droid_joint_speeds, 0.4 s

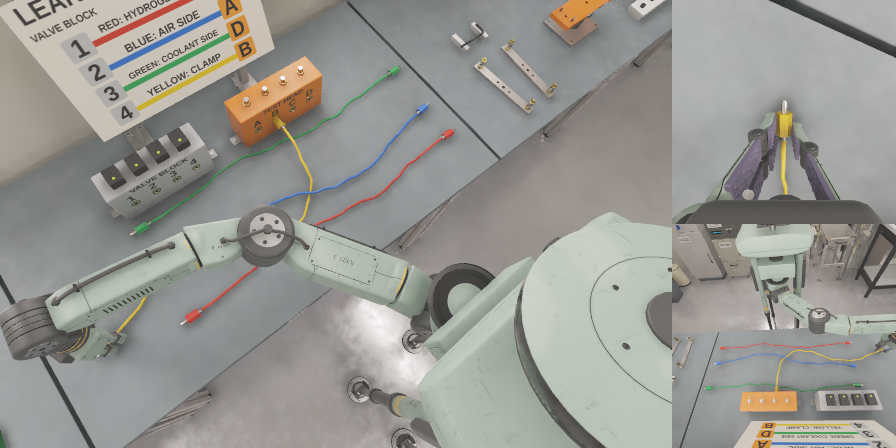R joints -26 100 -88 57 97 -97 -25, 604 539 18, 0 0 -100, 95 32 0, 17. Torso joints 581. Base. Camera 313 264 902, 22 -26 -94, -63 -78 7

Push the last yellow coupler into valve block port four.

[0.09, 0.13, 0.01, 0.03, 0.11, -0.07, 0.15, 1.00, 0.001, 0.000, 0.000, 0.000]
